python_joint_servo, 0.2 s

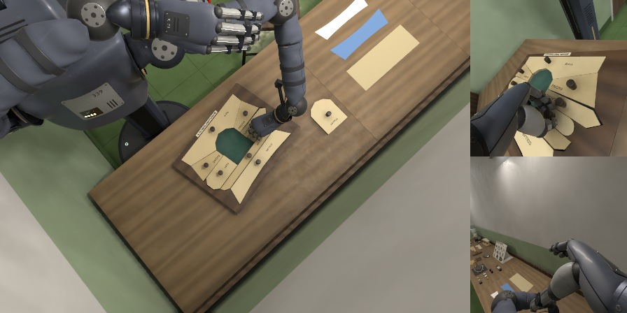R joints 148 -9 -78 84 -83 37 -78, 210 352 699, -25 73 -64, 79 54 30, 96, tips 15 -12 123, 21 106 124, 4 106 125, -13 107 122, -28 104 102. L joints 48 89 -93 95 133 -55 -120, 284 440 37, 0 -1 -100, 10 100 -1, 15, tips 15 -33 124, 22 -62 125, 4 -63 126, -13 -56 122, -28 -58 109. Torso joints 786. Camera 524 212 1181, -15 8 -99, 43 91 1
right.servo_j([2.584, -0.150, -1.356, 1.472, -1.446, 0.639, -1.360])
right.gripper.move(0.096)
right.move_thumb(0.015, -0.012, 0.123)
right.move_index(0.021, 0.106, 0.124)
right.move_middle(0.004, 0.106, 0.125)
right.move_ring(-0.013, 0.107, 0.122)
right.move_little(-0.028, 0.104, 0.102)
left.servo_j([0.838, 1.557, -1.616, 1.654, 2.313, -0.960, -2.087])
left.gripper.move(0.015)
left.move_thumb(0.015, -0.033, 0.124)
left.move_index(0.022, -0.062, 0.125)
left.move_middle(0.004, -0.063, 0.126)
left.move_ring(-0.013, -0.056, 0.122)
left.move_little(-0.028, -0.058, 0.109)
torso.move(0.786)

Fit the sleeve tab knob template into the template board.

left.servo_j([0.837, 1.557, -1.616, 1.653, 2.314, -0.957, -2.086])
left.gripper.move(0.030)
left.move_thumb(0.015, -0.023, 0.124)
left.move_index(0.022, -0.071, 0.125)
left.move_middle(0.004, -0.071, 0.125)
left.move_ring(-0.013, -0.069, 0.122)
left.move_little(-0.029, -0.069, 0.109)
